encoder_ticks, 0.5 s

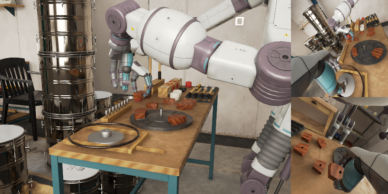R joints 75 21 -81 71 98 -97 -115, 620 -31 96, 1 -1 -100, -97 26 -1, 46, tips 21 26 153, 29 92 154, 6 92 154. L joints 10 47 10 115 73 -81 -35, 520 401 215, 0 -1 -100, -64 76 0, 50, tips 21 -23 153, 29 -93 154, 6 -93 154. Torso joints 540. Camera 103 1283 390, 34 -91 -22, -94 -35 1
2900,2287,1128,2860,3163,949,734,46,21,26,153,29,92,154,6,92,154,2164,2584,2165,3356,2883,1130,1648,50,21,-23,153,29,-93,154,6,-93,154,540

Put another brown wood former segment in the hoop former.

2850,2304,1149,2991,3157,1112,1030,31,23,48,148,29,76,151,6,84,152,2163,2583,2165,3356,2882,1130,1648,50,22,-23,153,29,-92,154,5,-94,154,540
